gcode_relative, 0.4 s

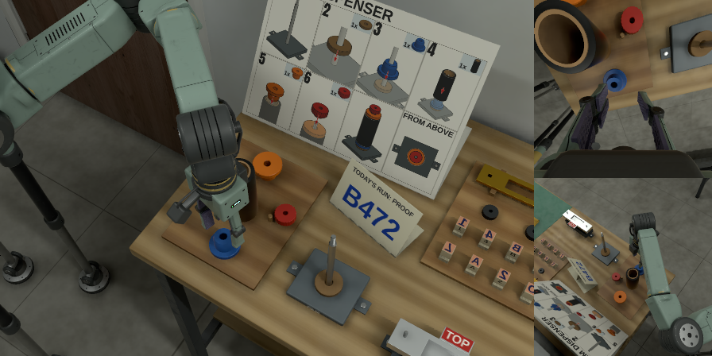R 672 -70 106, 1 -1 -100, 80 -59 1, 48. Camera 871 -544 1005, -14 54 -83, 98 19 -4

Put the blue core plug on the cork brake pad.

G91 G1 X-12.3 Y9.8 Z-22.2 A0.1 B0.0 C1.4 S51.2
